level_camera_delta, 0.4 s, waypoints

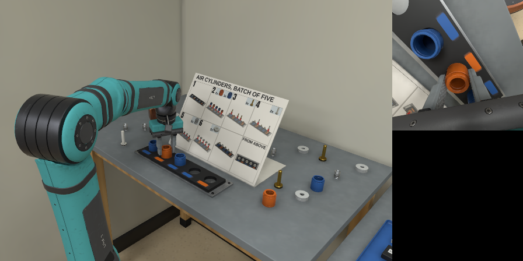R -100 620 1121, -2 100 6, -92 0 -38, 39. Base. Camera 664, 1 43 90, 100 -1 0

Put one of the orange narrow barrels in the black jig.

R500481499500500500492 B500500500
